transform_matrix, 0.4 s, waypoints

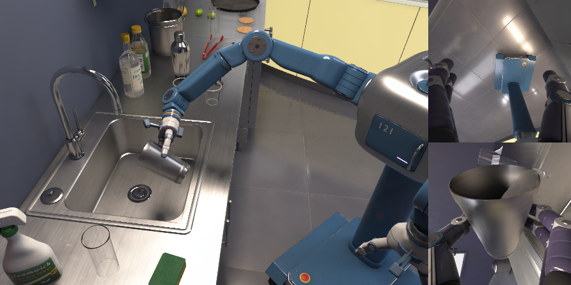R 698 -411 120, 68 69 -26, 8 -42 -90, 70, tips 0 -46 145, 12 41 147, -12 40 147. L 547 224 204, 0 0 -100, 0 -100 0, 126, tips 0 75 145, 12 -74 147, -12 -74 147. Camera 1025 277 837, -46 -60 -65, -80 60 0
right matrix: 0.731 0.081 0.678 0.698 -0.591 -0.422 0.688 -0.411 0.341 -0.903 -0.261 0.120; gripper: 0.070; thumb: 0.000 -0.046 0.145; index: 0.012 0.041 0.147; middle: -0.012 0.040 0.147
left matrix: 1.000 0.000 -0.003 0.547 0.000 -1.000 0.000 0.224 -0.003 0.000 -1.000 0.204; gripper: 0.126; thumb: 0.000 0.075 0.145; index: 0.012 -0.074 0.147; middle: -0.012 -0.074 0.147

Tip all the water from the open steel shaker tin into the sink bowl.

right matrix: 0.712 -0.177 0.680 0.697 -0.702 -0.192 0.686 -0.411 0.009 -0.965 -0.261 0.122; gripper: 0.055; thumb: 0.000 -0.018 0.140; index: 0.012 0.019 0.143; middle: -0.012 0.017 0.143
left matrix: 1.000 0.000 -0.001 0.546 0.000 -1.000 0.000 0.225 -0.001 0.000 -1.000 0.204
